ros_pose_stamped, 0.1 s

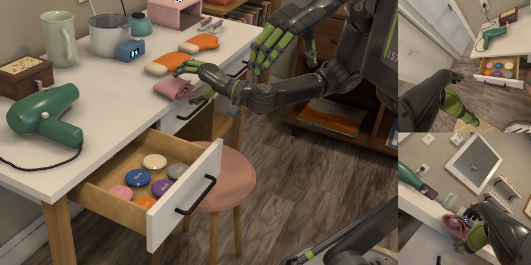R 428 -443 139, 57 -59 -57, 41 -40 82, 72, tips 15 3 124, 21 90 125, 4 90 125, -13 91 122, -28 92 108. L 359 -50 384, 0 0 -100, -100 0 0, 96, tips 15 12 123, 21 -106 124, 4 -106 125, -13 -107 122, -28 -104 102. Camera 728 600 706, -26 -79 -55, -96 28 5
right_pose: {position: {x: 0.4284, y: -0.4429, z: 0.1389}, orientation: {x: 0.819, y: 0.342, z: 0.169, w: 0.429}}
right_gripper: {position: 0.0720}
right_thumb: {thumb_x: 0.0152, thumb_y: 0.0033, thumb_z: 0.1241}
right_index: {index_x: 0.0207, index_y: 0.0903, index_z: 0.1251}
right_middle: {middle_x: 0.0043, middle_y: 0.0902, middle_z: 0.1254}
right_ring: {ring_x: -0.0125, ring_y: 0.0911, ring_z: 0.1218}
right_little: {little_x: -0.0275, little_y: 0.0921, little_z: 0.1082}
left_pose: {position: {x: 0.3587, y: -0.0500, z: 0.3843}, orientation: {x: -0.707, y: 0.707, z: 0.001, w: 0.001}}
left_gripper: {position: 0.0960}
left_thumb: {thumb_x: 0.0150, thumb_y: 0.0120, thumb_z: 0.1231}
left_index: {index_x: 0.0211, index_y: -0.1056, index_z: 0.1242}
left_middle: {middle_x: 0.0039, middle_y: -0.1062, middle_z: 0.1253}
left_ring: {ring_x: -0.0126, ring_y: -0.1069, ring_z: 0.1215}
left_little: {little_x: -0.0281, little_y: -0.1044, little_z: 0.1022}

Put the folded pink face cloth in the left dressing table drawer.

right_pose: {position: {x: 0.4303, y: -0.4444, z: 0.1391}, orientation: {x: 0.819, y: 0.342, z: 0.169, w: 0.429}}
right_gripper: {position: 0.0719}
right_thumb: {thumb_x: 0.0154, thumb_y: 0.0034, thumb_z: 0.1245}
right_index: {index_x: 0.0206, index_y: 0.0904, index_z: 0.1250}
right_middle: {middle_x: 0.0044, middle_y: 0.0904, middle_z: 0.1254}
right_ring: {ring_x: -0.0125, ring_y: 0.0913, ring_z: 0.1218}
right_little: {little_x: -0.0275, little_y: 0.0921, little_z: 0.1085}
left_pose: {position: {x: 0.3588, y: -0.0498, z: 0.3843}, orientation: {x: -0.707, y: 0.707, z: 0.000, w: 0.000}}
